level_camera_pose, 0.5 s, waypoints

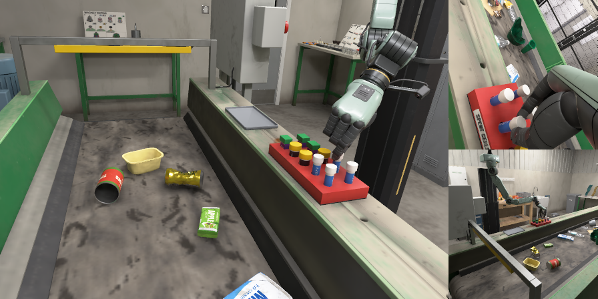R 285 307 695, -22 97 14, -62 -3 -79, 7, tips 19 37 148, 21 72 150, 8 54 78, -14 51 69. Base. Camera 590, 2 41 91, 100 -5 0
R571577424478597514438497421007t500500500i500500500m500500500r500500500 B500500500

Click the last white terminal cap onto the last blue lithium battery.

R571577424478597514438497421000t500505499i500496499m500500501r500500501
